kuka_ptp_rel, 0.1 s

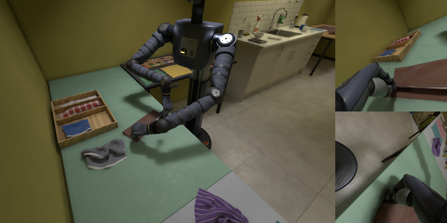R joints 54 20 -92 110 38 -76 11, 371 4 33, 14 -41 -90, 23 90 -38, 0, tips 10 53 122, 20 43 123, 3 56 129, -12 47 122, -28 49 109. L joints 53 18 -68 49 118 -40 -66, 631 13 32, 1 -39 -92, -47 81 -35, 0, tips 14 -42 125, 20 -50 125, 5 -47 125, -13 -47 121, -28 -49 109. Torso joints 761. Base. Camera 1059 566 732, -63 -48 -61, -62 78 2

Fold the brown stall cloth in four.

R: PTP_REL {A1 -0.02, A2 -0.11, A3 0.00, A4 -0.13, A5 -0.02, A6 0.02, A7 0.00}
